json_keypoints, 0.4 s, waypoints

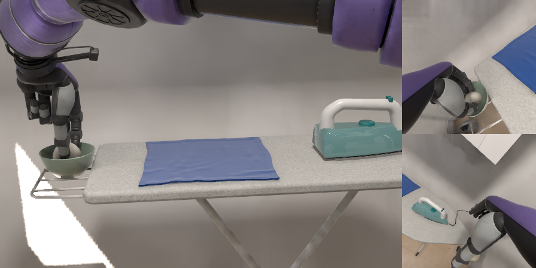R 663 33 1215, 0 0 -100, 100 0 0, 168, tips 26 -18 216, 37 182 218, 7 183 219, -22 184 213, -49 181 180. L 796 999 939, 0 -1 -100, -100 1 0, 45, tips 27 -44 218, 41 -113 219, 11 -117 220, -18 -72 108, -37 -69 98. Camera -534 748 1351, 96 -6 -29, -7 -100 -3
{"right": {"points": [662.7, 33.2, 1334.9, 568.8, 33.2, 1214.8, 756.8, 33.0, 1215.0], "thumb": [26.2, -18.5, 216.2], "index": [36.9, 182.3, 218.3], "middle": [6.9, 183.1, 219.3], "ring": [-21.9, 183.8, 212.8], "little": [-49.1, 180.7, 180.0]}, "left": {"points": [795.9, 999.2, 1058.6, 763.3, 998.8, 938.7, 827.9, 998.4, 938.5], "thumb": [26.6, -43.8, 217.8], "index": [41.3, -112.8, 219.0], "middle": [11.2, -116.5, 220.1], "ring": [-17.6, -71.7, 107.9], "little": [-37.3, -69.4, 97.7]}}

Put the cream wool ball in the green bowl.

{"right": {"points": [662.6, 32.7, 1334.9, 568.7, 32.6, 1214.8, 756.7, 32.4, 1215.0]}, "left": {"points": [795.1, 998.4, 1056.1, 771.2, 998.3, 936.0, 819.9, 998.0, 936.2], "thumb": [26.5, -51.4, 216.7], "index": [41.3, -112.3, 219.0], "middle": [11.1, -112.8, 218.9], "ring": [-17.2, -72.3, 106.5], "little": [-37.1, -70.3, 96.9]}}
